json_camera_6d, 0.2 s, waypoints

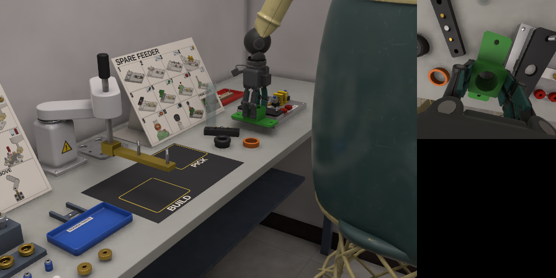R 157 -98 1603, 0 92 39, 60 -31 73, 56. Base. Camera 1449, 0 -92 -38
{"arm": {"position": [0.157, -0.098, 1.603], "rotation": [-0.798, -0.230, 0.558, 0.603, -0.311, 0.735], "gripper": 0.056}, "base": [0.000, 0.000, 0.000]}

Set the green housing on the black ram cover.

{"arm": {"position": [0.166, -0.142, 1.619], "rotation": [-0.808, -0.224, 0.545, 0.589, -0.315, 0.744], "gripper": 0.044}, "base": [0.000, 0.000, 0.000]}
